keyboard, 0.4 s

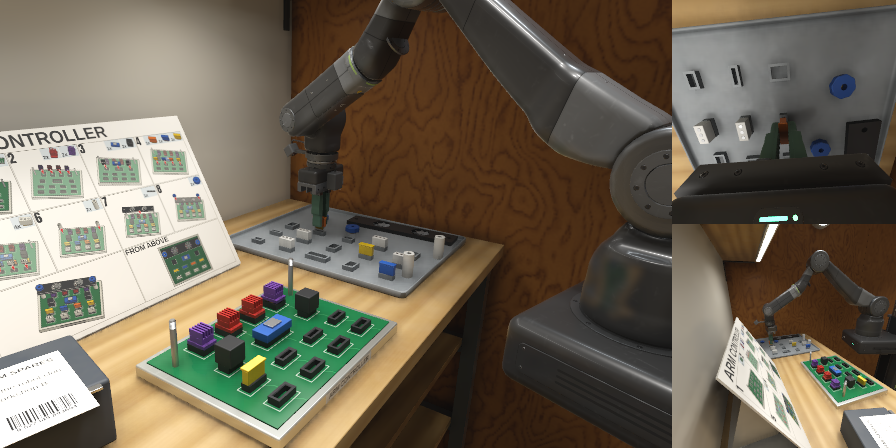R -22 337 1026, 0 100 0, 52 0 85, 11. Base. Camera 375, 1 32 95, 100 -4 0

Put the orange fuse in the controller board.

> d1 r36 s41 q8 x11
